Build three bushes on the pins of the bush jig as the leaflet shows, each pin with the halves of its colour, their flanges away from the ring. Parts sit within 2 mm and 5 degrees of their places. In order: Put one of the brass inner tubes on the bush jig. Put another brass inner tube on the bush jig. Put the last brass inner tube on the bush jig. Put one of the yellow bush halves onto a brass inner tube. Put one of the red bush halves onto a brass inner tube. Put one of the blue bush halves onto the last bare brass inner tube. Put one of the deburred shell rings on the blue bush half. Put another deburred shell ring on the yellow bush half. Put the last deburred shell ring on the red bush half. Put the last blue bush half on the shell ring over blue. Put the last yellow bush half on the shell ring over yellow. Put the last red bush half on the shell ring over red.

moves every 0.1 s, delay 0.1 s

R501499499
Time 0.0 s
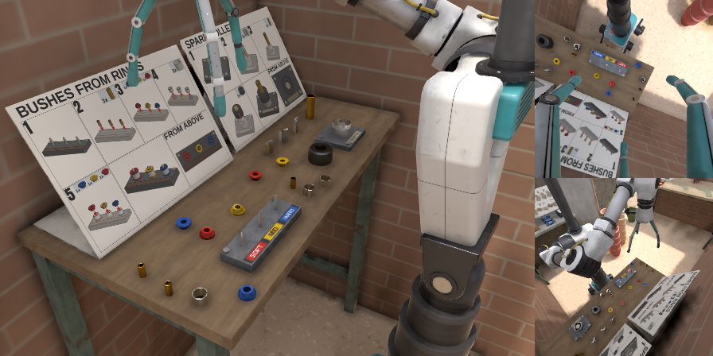C533 R474559405499600500439500421175t500404700i583548700m417548700e520527473

B496503500
B485510500
B472519500
B461527500
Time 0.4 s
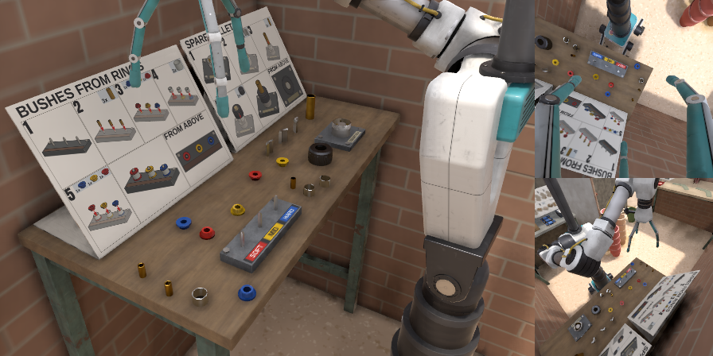C533 R475559402499600499439499421175t500404700i583548700m417548700e521527471

B456531501
B457530501
B464524500
B475515500
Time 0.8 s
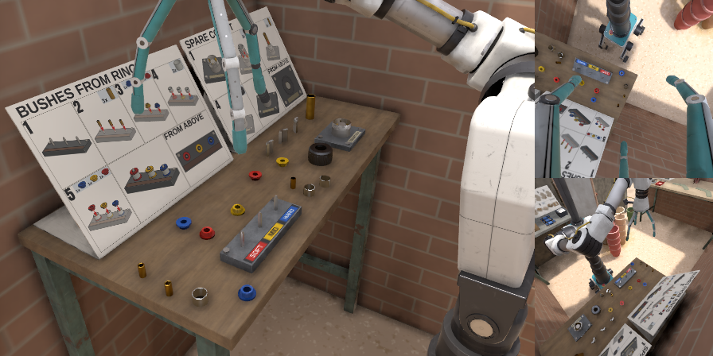C533 R481559379500600501439500421175t500404700i583548700m417548700e526527450

hold
hold
hold
hold
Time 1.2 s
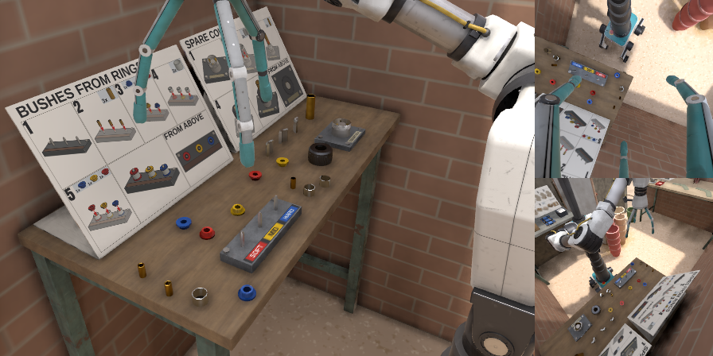C533 R483560376499600500439500421175t500404700i583548700m417548700e530527445

hold
hold
hold
hold
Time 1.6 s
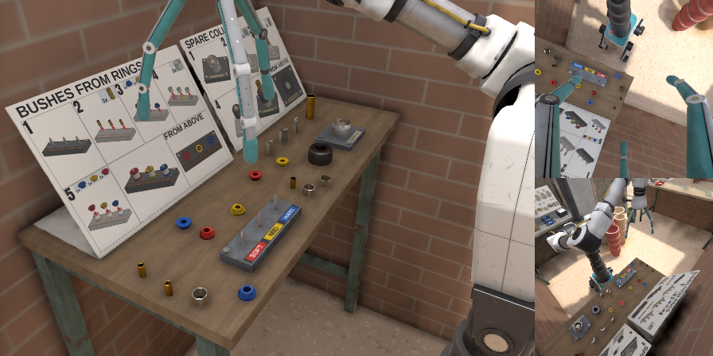C533 R484559376499600500439500421175t500404700i583548700m417548700e529527445

hold
hold
R500500499t500503500i497499500m503499500e502498502
R500501499t500509500i492496500m508496500e503495502
R500502499500499500500t500512500i490494500m510494500e505493504
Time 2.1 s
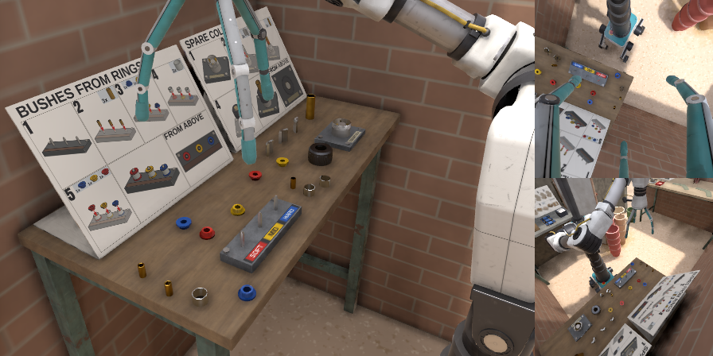C533 R483559376499600500439500421175t500405700i582548700m418548700e529527444

R500503500t500511500i491494500m509494500e504493503
R499505500500498500500t500511500i491494500m509494500e505494505
R498506501500498500500t500511500i491495500m509495500e504494504
R497508501500498500500t500511500i490495500m509495500e504495504
